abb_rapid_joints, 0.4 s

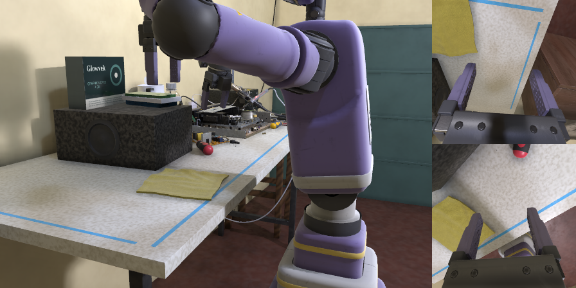R joints 107 55 -86 124 85 -98 98, 357 -168 170, 22 -12 -97, -50 -87 -1, 56. L joints 119 68 -74 119 116 -116 58, 286 222 265, 0 0 -100, 0 100 0, 68. Torso joints 253. Camera -61 814 298, 38 -90 -22, -92 -39 0
T_ROB_R: MoveAbsJ [106.8,55.2,-86.4,124.1,85.1,-97.6,97.8], vmax, fine, tool0;
T_ROB_R: g_MoveTo 56.1;
T_ROB_L: MoveAbsJ [118.8,68.3,-73.8,119.5,115.8,-115.6,58.3], vmax, fine, tool0;
T_ROB_L: g_MoveTo 68.0;
Set_torso [253.3];

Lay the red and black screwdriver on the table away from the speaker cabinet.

T_ROB_R: MoveAbsJ [100.9,59.3,-91.1,121.1,72.4,-94.3,101.8], vmax, fine, tool0;
T_ROB_L: MoveAbsJ [118.8,68.2,-73.9,119.5,115.7,-115.6,58.3], vmax, fine, tool0;
